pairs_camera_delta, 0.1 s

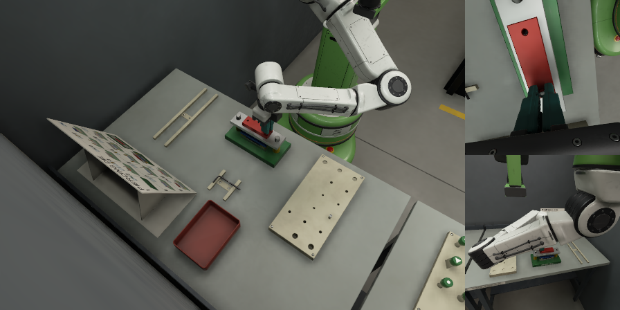R 115 -91 1073, 7 53 85, 66 -66 36, 9. Base. Camera 993, -6 -53 -85

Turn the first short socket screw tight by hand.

position x=+0 y=+0 z=+0 rotation rx=+1.7 ry=+14.7 rz=+23.5 grip=-9 | base forward=+0 left=+0 turn_left=+0.0
